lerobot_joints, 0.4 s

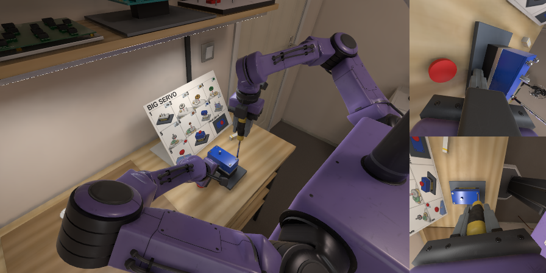R joints 122 28 82 109 -26 -107 7, 386 -31 1103, -1 0 -100, -96 -29 1, 30. L joints 118 39 38 121 -49 -17 52, 418 46 889, 7 -63 -77, 8 -77 64, 0. Torso joints 750. Base. Camera 108 388 1523, 54 -49 -68, -67 -75 1
{"right_j1.pos": 122.4, "right_j2.pos": 27.7, "right_j3.pos": 82.3, "right_j4.pos": 109.4, "right_j5.pos": -26.1, "right_j6.pos": -107.2, "right_j7.pos": 6.8, "right_grip.pos": 32, "left_j1.pos": 118.1, "left_j2.pos": 39.4, "left_j3.pos": 38.3, "left_j4.pos": 121.2, "left_j5.pos": -48.5, "left_j6.pos": -17.4, "left_j7.pos": 51.6, "left_grip.pos": 0, "t1.pos": 750.4, "forward.pos": 0.0, "left.pos": 0.0, "turn_left.pos": 0.0}

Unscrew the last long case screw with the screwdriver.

{"right_j1.pos": 136.4, "right_j2.pos": 24.5, "right_j3.pos": 68.7, "right_j4.pos": 109.2, "right_j5.pos": -21.2, "right_j6.pos": -94.9, "right_j7.pos": 52.6, "right_grip.pos": 22, "left_j1.pos": 117.5, "left_j2.pos": 38.7, "left_j3.pos": 38.2, "left_j4.pos": 120.7, "left_j5.pos": -48.7, "left_j6.pos": -17.2, "left_j7.pos": 51.6, "left_grip.pos": 0, "t1.pos": 750.9, "forward.pos": 0.0, "left.pos": 0.1, "turn_left.pos": 0.0}
